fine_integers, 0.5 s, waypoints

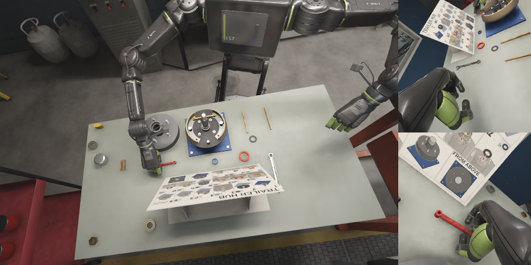R 613 -251 853, 2 6 -100, 89 45 4, 12, tips 17 28 106, 18 65 107, 6 43 74, -10 40 66, -21 39 59. L 320 403 1016, 0 1 -100, -77 64 0, 8, tips 17 -31 106, 18 -64 107, 6 -43 74, -10 -40 66, -22 -39 60. Base. Camera 763 86 1761, -35 -21 -91, -28 95 -11
61338,-25111,85340,-16427,-26582,-870,1153,1736,2778,10572,1757,6545,10718,622,4318,7369,-994,4009,6590,-2140,3897,5945,32049,40323,101621,-13267,28406,79,808,1735,-3061,10604,1765,-6395,10733,610,-4342,7377,-966,-4041,6556,-2160,-3913,5968,0,0,0

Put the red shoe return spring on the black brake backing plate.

61327,-25105,84470,-16427,-26585,-895,1180,1704,2832,10628,1755,6578,10738,621,4320,7472,-1006,4052,6595,-2116,3920,5926,32031,40317,101629,-13291,28402,67,796,1739,-3069,10604,1722,-6354,10720,629,-4347,7321,-966,-4043,6569,-2136,-3911,5938,9,-11,-1
